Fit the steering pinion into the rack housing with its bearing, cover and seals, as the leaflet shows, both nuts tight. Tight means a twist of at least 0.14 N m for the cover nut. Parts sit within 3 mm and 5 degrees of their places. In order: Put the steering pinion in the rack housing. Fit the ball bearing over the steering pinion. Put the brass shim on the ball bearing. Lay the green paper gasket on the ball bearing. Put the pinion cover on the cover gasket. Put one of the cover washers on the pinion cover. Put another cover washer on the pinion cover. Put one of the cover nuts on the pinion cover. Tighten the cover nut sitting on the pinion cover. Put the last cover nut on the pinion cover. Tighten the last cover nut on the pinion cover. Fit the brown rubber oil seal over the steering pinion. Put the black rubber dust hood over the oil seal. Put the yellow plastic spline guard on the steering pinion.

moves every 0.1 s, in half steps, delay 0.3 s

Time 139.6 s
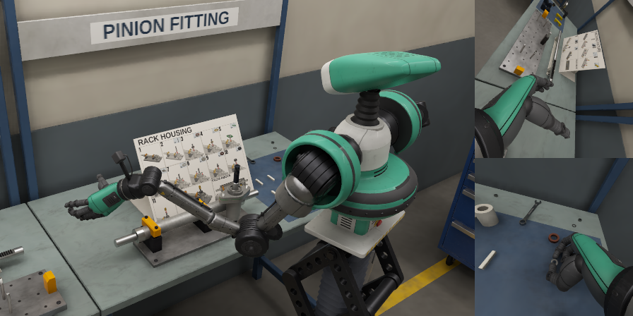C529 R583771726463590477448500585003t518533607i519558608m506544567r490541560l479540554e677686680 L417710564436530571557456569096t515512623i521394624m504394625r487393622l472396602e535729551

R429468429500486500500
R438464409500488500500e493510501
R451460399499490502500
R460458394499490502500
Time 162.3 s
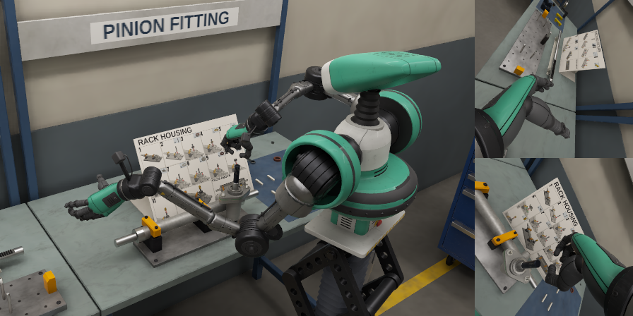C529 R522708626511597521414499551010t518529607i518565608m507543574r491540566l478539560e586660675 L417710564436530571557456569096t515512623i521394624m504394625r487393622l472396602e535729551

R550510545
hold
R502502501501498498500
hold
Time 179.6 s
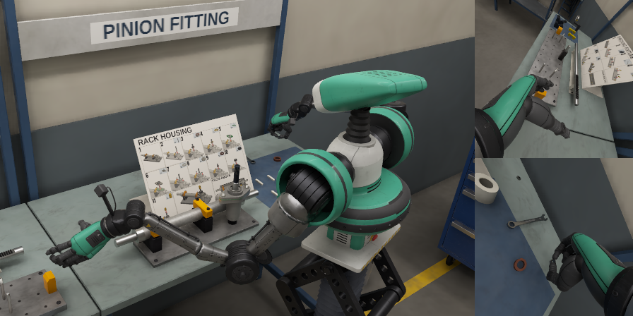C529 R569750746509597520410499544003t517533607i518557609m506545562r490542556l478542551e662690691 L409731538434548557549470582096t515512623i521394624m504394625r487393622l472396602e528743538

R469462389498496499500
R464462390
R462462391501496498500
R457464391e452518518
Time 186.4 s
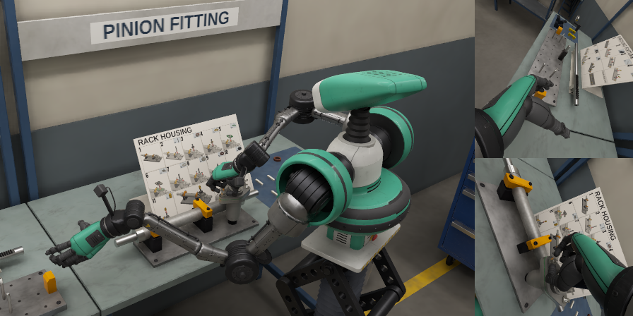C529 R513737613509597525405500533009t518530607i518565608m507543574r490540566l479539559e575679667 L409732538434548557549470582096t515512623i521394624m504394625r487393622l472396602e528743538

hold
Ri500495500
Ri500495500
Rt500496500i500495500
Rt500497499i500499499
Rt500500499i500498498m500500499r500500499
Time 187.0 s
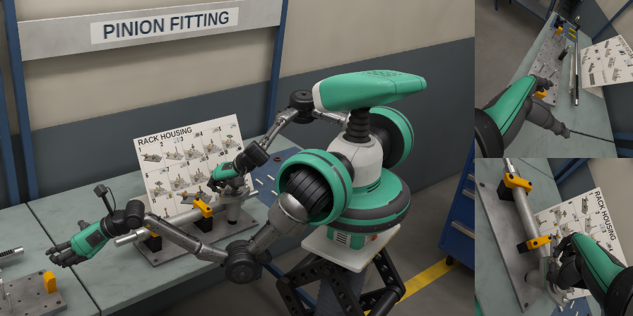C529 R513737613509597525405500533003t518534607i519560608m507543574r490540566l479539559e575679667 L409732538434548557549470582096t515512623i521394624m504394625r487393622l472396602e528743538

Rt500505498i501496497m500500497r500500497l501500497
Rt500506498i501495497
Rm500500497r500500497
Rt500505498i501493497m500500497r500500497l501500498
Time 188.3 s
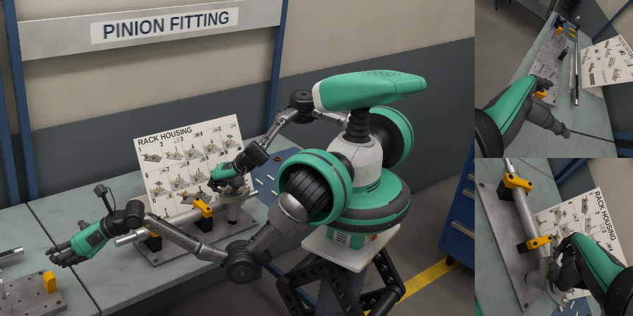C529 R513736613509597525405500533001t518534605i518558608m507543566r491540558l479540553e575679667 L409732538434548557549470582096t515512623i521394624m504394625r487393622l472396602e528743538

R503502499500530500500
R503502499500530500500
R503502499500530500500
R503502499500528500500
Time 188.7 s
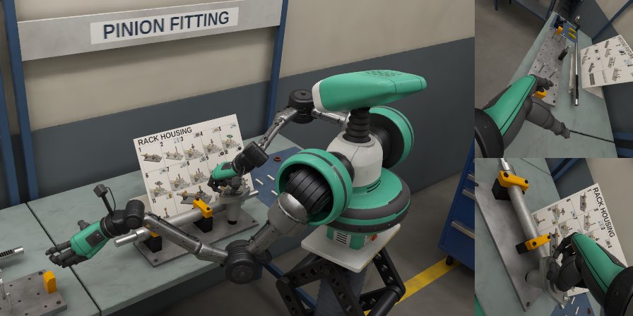C529 R513736613510597524408500540002t518534605i518558608m507544563r490541557l478541551e574678665 L409732538434548557549470582096t515512623i521394624m504394625r487393622l472396602e528743538

R503502499501520498500
hold
hold
Rt500503499i501494497
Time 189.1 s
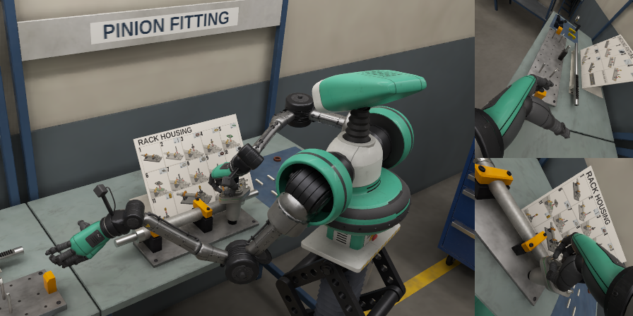C529 R513736613515597521418500558002t518534605i518558608m507544563r490542556l478541551e572680661 L409732538434548557549470582096t515512623i521394624m504394625r487393622l472396602e528743538

Rt500501500i500498499
Rt500499500i500501500
Rt500498500
Rt500497500i500502500
Rt500497500i500503500
Rt500494500i499507499m500500502r500499501l500499501
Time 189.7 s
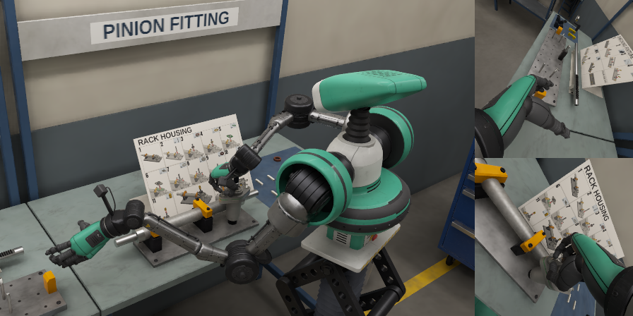C529 R513737613516597521421500561002t518534605i518559608m507544563r490542556l478541551e571680660 L409732538434548557549470582096t515512623i521394624m504394625r487393622l472396602e528743538

Rt500496501i499507500m500499506r500499504l501498503
Rt499497501i499504500m500500506l501498505
Rm500500506r500499507
Rm499500506
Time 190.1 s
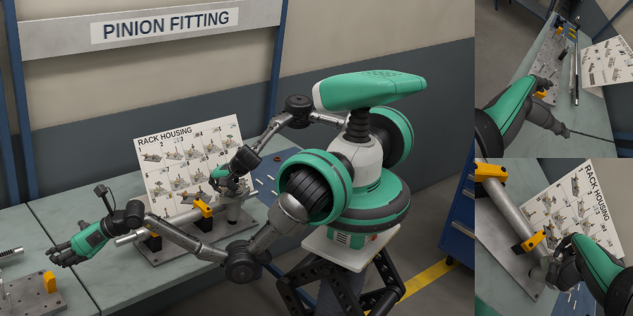C529 R514737613516596521420500561008t518530605i518563608m507544563r490542556l478541551e571680660 L409732538434548557549470582096t515512623i521394624m504394625r487393622l472396602e528743538

Rr500499505l500500502
Rr500500502
Rm500500501r500500502l500500502
hold
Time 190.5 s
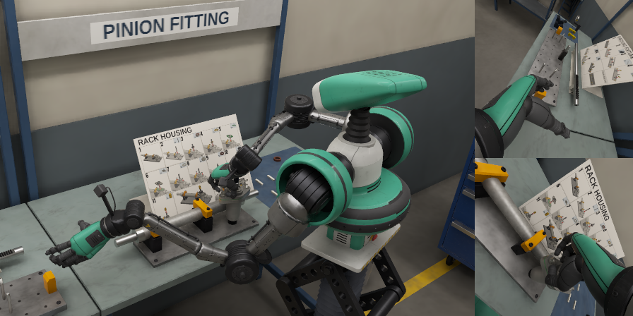C529 R514737613516596521420500561013t517528606i517567608m507544571r490540563l479539556e571680660 L409732538434548557549470582096t515512623i521394624m504394625r487393622l472396602e528743538

Rl500500502
R500498500503496499500
R500500500509490495500
R500500500514486493500
R501500498515486491500e494506489
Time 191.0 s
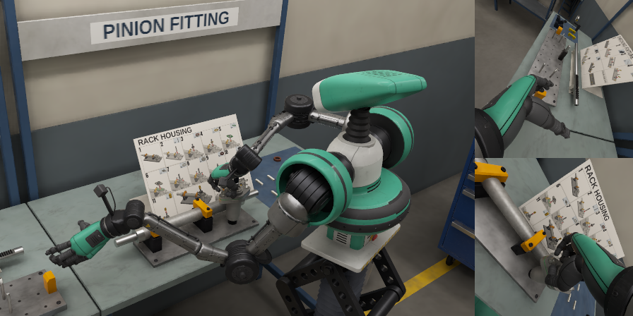C529 R514737613516596521420500560012t517528606i517567608m506543574r490540566l478539559e571680660 L409732538434548557549470582096t515512623i521394624m504394625r487393622l472396602e528743538

R499498497512488492500
hold
hold
hold
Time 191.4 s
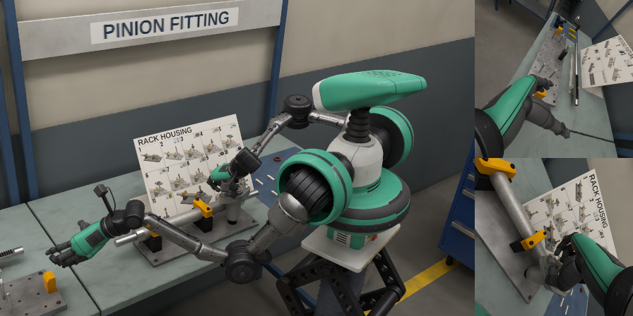C529 R514737613519593531415500553012t517528606i517567608m506543574r490540566l478539559e570680658 L409731538434548557549470582096t515512623i521394624m504394625r487393622l472396602e528743538

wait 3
R508498477
R514498460
R512500479
R508500517
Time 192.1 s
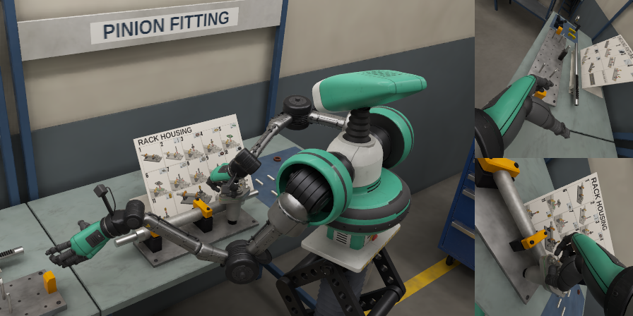C529 R514737613519593532414500552012t517528606i517567608m506543574r490540566l478539559e570680657 L409732538434548557549470582096t515512623i521394624m504394625r487393622l472396602e528743538

R517500536
R526498540
R504498554
R475500559
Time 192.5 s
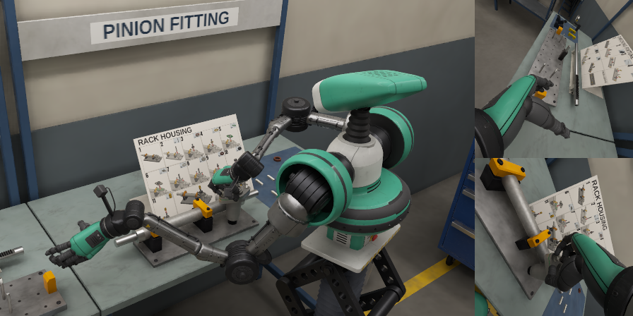C529 R515737609519593532414500551012t517528606i518566607m506543574r490540566l478539559e569681656 L409732538434548557549470582096t515512623i521394624m504394625r487393622l472396602e528743538

R472508527i498504504
R480504482i499501501
R476502461i500500499
R473500462i500499499
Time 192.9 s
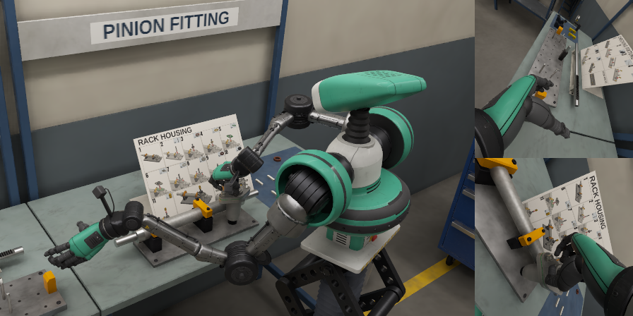C529 R515736617519592533414500551012t517528606i517566607m506543574r490540566l478539559e571681660 L409731538434548557549470582096t515512623i521394624m504394625r487393622l472396602e528743538

R502498466t502501499
R538498469
R542496495
R524498524
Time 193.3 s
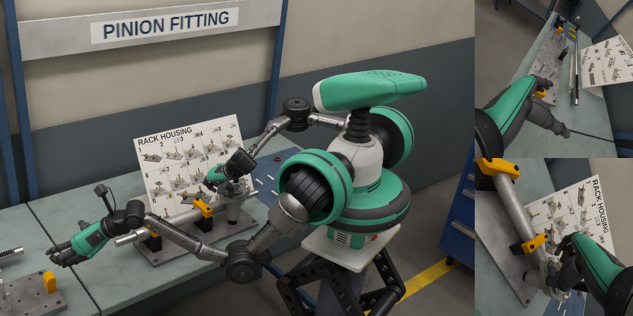C529 R511737613520593532414500552014t516526607i517567608m506543574r490540566l478539559e569682655 L409732539434548557549470582096t515512623i521394624m504394625r487393622l472396602e528743538

R519498535
R526500540e518492537
R505500553e516490532
R503498503499502502500t500499500i497501502e495502491 B500500500
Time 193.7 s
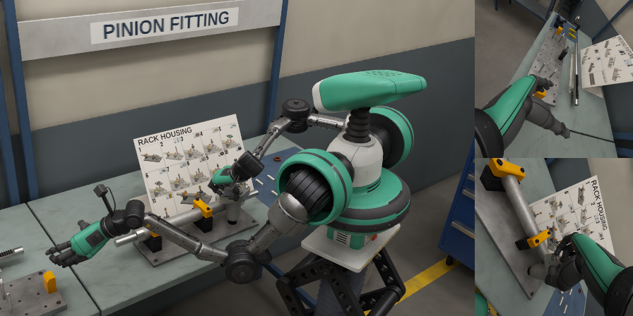C529 R515737609518593532414500551012t517527606i518566607m506543574r490540566l478539559e569682656 L409732538434548557549470582096t515512623i521394624m504394625r487393622l472396602e528743538

Ri497502503e493508486
hold
R500500496
R500502496501500498500i501495498
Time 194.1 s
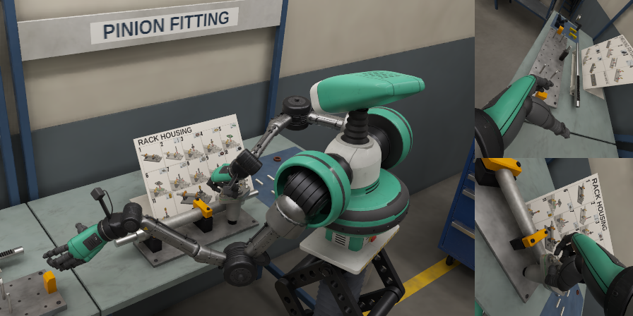C529 R515737612519592533414500551013t517527606i517567607m506543574r490540566l478539559e570682658 L408732537434548557549470582096t515512623i521394624m504394625r487393622l472396602e528743538

R498502499i501494498
R496500505i501494498
R494500508501502498500i501494498
R491502511
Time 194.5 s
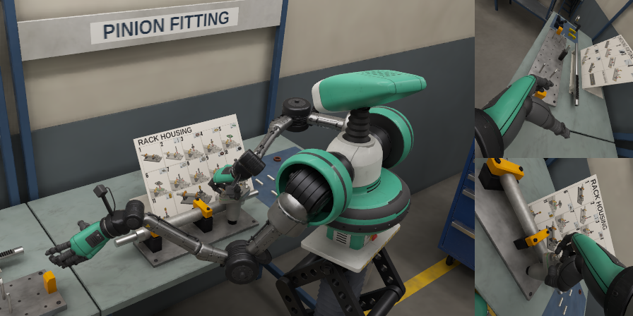C529 R516737610518593532414500550016t517526606i516571609m506543574r490540566l478539559e570682657 L409732538433548557549470582096t515512623i521394624m504394625r487393622l472396602e528743538

R490502507
R494502504i499500500
R497500501i500502501
Ri500503501
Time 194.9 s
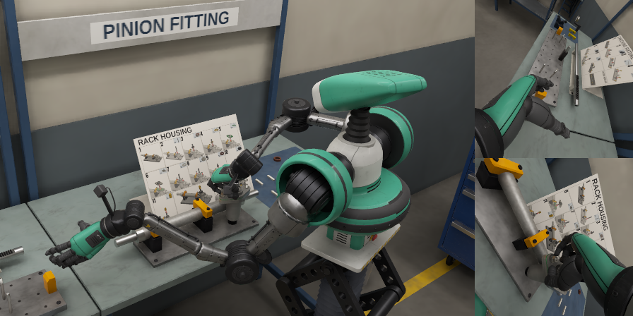C529 R514737611520593532414500551013t517526606i518565607m506543574r490540566l478539559e569682657 L409731538433548557549470582096t515512623i521394624m504394625r487393622l472396602e528743538

hold
hold
hold
hold
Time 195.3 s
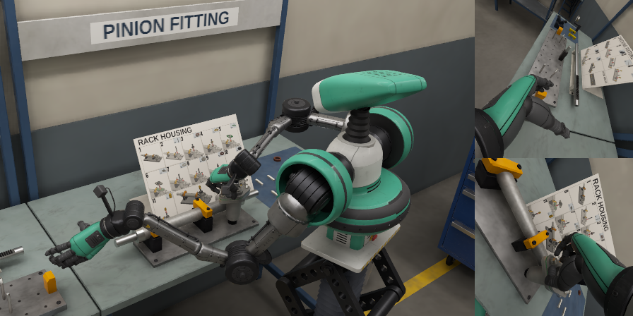C529 R513737612520593532414500551013t517526606i518566607m506543574r490540566l478539559e569683657 L409732538433548557549470582096t515512623i521394624m504394625r487393622l472396602e528743538

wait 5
R502500501
hold
hold
hold
R500496504
R501496507
hold
hold
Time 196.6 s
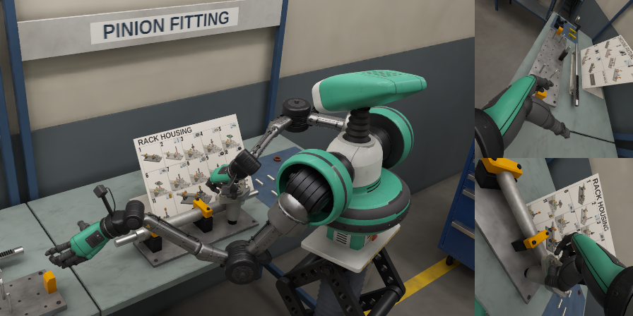C529 R514737612519593532414500551014t517526606i518568608m506543574r490540566l478539559e569683657 L409732538433548557549470582096t515512623i521394624m504394625r487393622l472396602e528743538

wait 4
R497498521t500501500i500499500
R494500532t500505499i500495498m500500499r500500498l501500499
R491500516t500502500i500498500m500500501r500500499l501500500
R490500484t501505498i501495498m500500498r500500498l500500499
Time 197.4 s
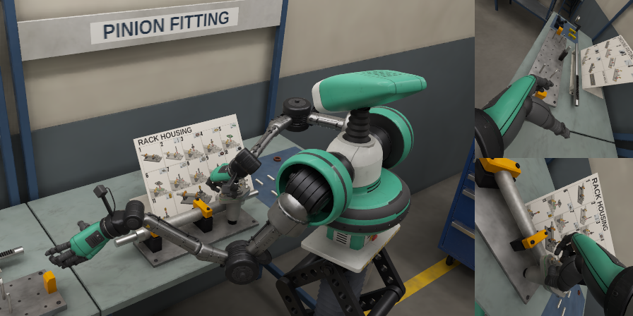C529 R514737613519593532414500551014t517526606i518568608m506543574r490540566l478539559e570682658 L409732538433548557549470582096t515512623i521394624m504394625r487393622l472396602e528743538

R483498470t501499501i500502501m500500501r500500501l500500501
R482498468
R498500479t504501500
R521502497t502501499
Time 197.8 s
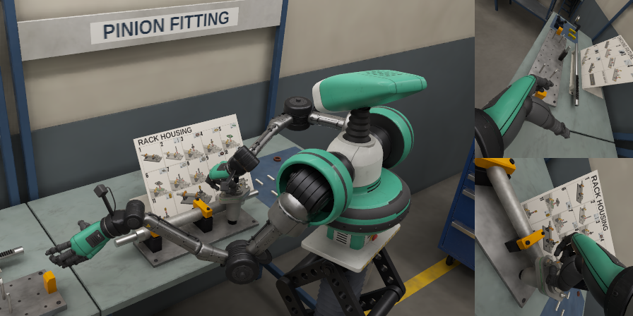C529 R513737616520593532414501551011t515528606i518565607m506543574r490540565l479539559e570682659 L409731538433548557549470582096t515512623i521394624m504394625r487393622l472396602e528743538

R521500527t500501499
R504498544t499500500
R492498523t499500500
R489500486e490494482
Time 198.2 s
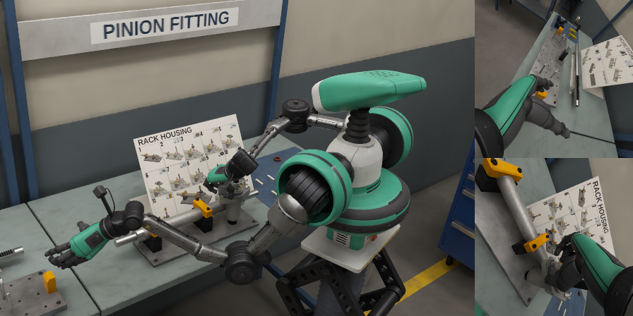C529 R511737611520593532414500551012t518527607i518566608m506543574r490540566l479539560e569683656 L409732537433548557548470582096t515512623i521394624m504394625r487393622l472396602e528743538

R484500467
R482500468
R501500483t503501499
R522500499
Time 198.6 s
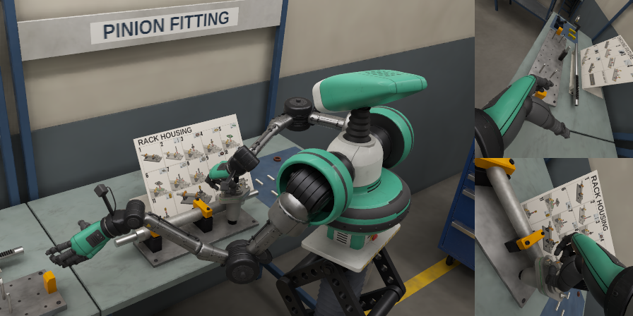C529 R512737616520593532414501551013t515527607i518567608m506543574r490540566l479539560e570682659 L409731538433548557549470582096t515512623i521394624m504394625r487393622l472396602e528743538

R521500527
R503500541
R492500523
R490500489t499500500
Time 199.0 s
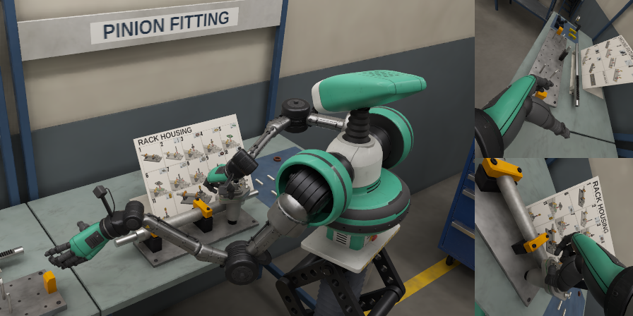C529 R511737611520593532414500551012t517528606i518567608m506543574r490540566l479539560e569682656 L409732537433548557549470582096t515512623i521394624m504394625r487393622l472396602e528743538

R484500468
R482500468
R500500480t503501500
R522500499
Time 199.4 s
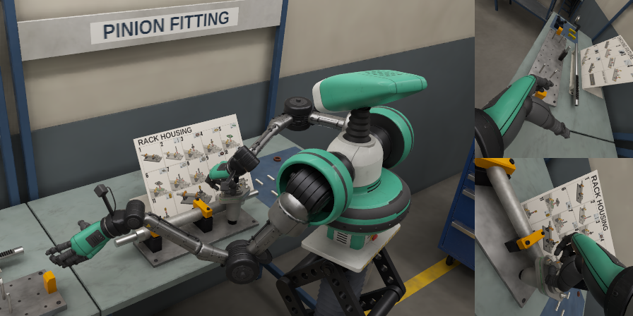C529 R513737617519593532414500551013t517527606i518567608m506543574r490540566l479539560e570683659 L409731538433548557549470582096t515512623i521394624m504394625r487393622l472396602e528743538

R521500527t501500500e513492525
R503498541
R492498523
R488500488
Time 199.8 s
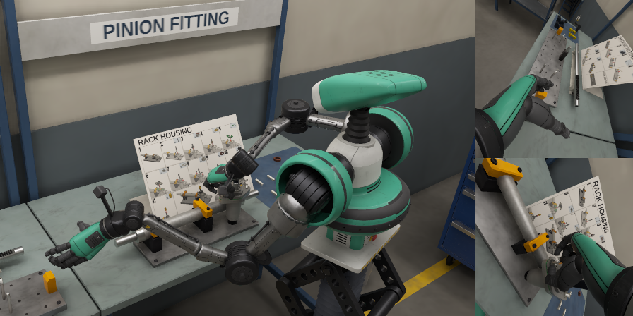C529 R512737612519593532414500551012t518528606i518567608m506543574r490540566l479539560e569683656 L409732537433548557549470582096t515512623i521394624m504394625r487393622l472396602e528743538

R484500468t500501500
R481500469
R499500487
R520500505t501502499
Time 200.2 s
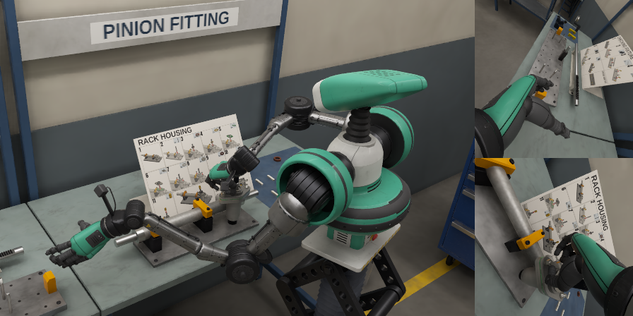C529 R512737616520593532414500551013t516527607i518567608m506543574r490540566l479539560e570682659 L409731538433548557549470582096t515512623i521394624m504394625r487393622l472396602e528743538

R524498511
R513498506
hold
Rt500499500
